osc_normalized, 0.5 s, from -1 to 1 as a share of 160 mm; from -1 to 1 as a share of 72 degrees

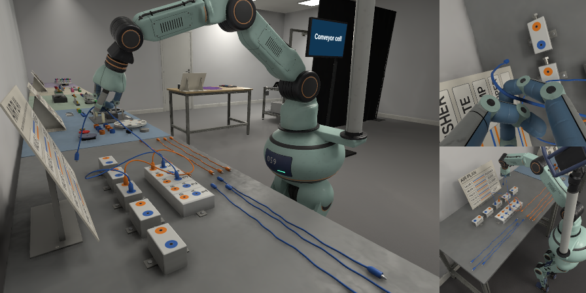R 686 -171 248, 31 -38 -87, -56 67 -49, 14, tips 0 28 102, 6 -7 137, -4 -7 136. Base. Camera 827 714 390, -53 -79 -30, -83 55 1

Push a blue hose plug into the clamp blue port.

[-0.126, -0.255, 0.231, -0.057, -0.054, -0.095, 0.62, 0.000, 0.000, 0.000, 0.000, 0.000, 0.000, -0.001, 0.002, -0.007, 0.000, 0.000, 0.000]
